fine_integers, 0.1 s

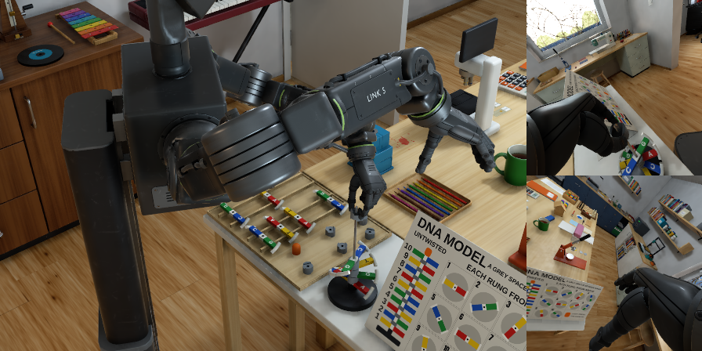R 461 -274 607, 0 0 -100, 100 0 0, 81, tips 13 -10 103, 18 89 104, 3 89 105, -11 90 102, -24 88 86. L 423 67 254, -29 -13 -95, -38 92 -1, 12, tips 13 -22 104, 13 -54 105, 6 -38 53, -8 -35 48, -18 -35 43. Base. Camera 28 -1148 1266, 12 80 -58, 98 -18 -4
46116,-27437,60737,-22189,-22205,8,8060,1256,-1028,10332,1775,8899,10427,332,8948,10526,-1054,8990,10218,-2366,8784,8576,42260,6689,25359,5462,-27715,1060,1167,1275,-2174,10423,1255,-5436,10542,576,-3767,5274,-827,-3519,4754,-1834,-3474,4274,0,0,0

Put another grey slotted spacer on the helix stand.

46128,-27433,60732,-22195,-22209,17,8060,1253,-1026,10332,1776,8898,10428,330,8947,10526,-1056,8989,10218,-2368,8783,8577,42236,6712,19117,5484,-27740,1046,0,1375,-3374,10119,1432,-4259,10122,575,-3770,5267,-840,-3458,4817,-1783,-3398,4330,4,-9,-2
